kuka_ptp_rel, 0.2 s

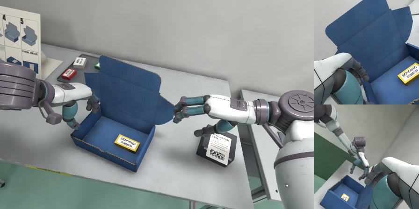R joints 102 47 -63 73 142 -85 -80, 768 -204 211, -12 52 -85, -19 83 53, 66, tips 21 15 153, 30 101 154, 6 101 154. L joints 91 46 -61 128 39 -96 69, 670 117 127, 4 0 -100, -100 -4 -4, 57, tips 22 -19 153, 30 -97 155, 6 -96 154. Torso joints 383. Base. Camera 454 -208 599, 63 23 -74, 46 -88 13

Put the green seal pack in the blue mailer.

R: PTP_REL {A1 0.01, A2 -0.03, A3 -0.01, A4 -0.06, A5 0.00, A6 -0.02, A7 -0.01}
R: GRIP(66.1)
L: PTP_REL {A1 -1.74, A2 5.76, A3 2.28, A4 0.79, A5 1.94, A6 4.14, A7 -2.94}
L: GRIP(58.2)
L: SET_index({index_x 0.0, index_y -1.0, index_z 0.0})
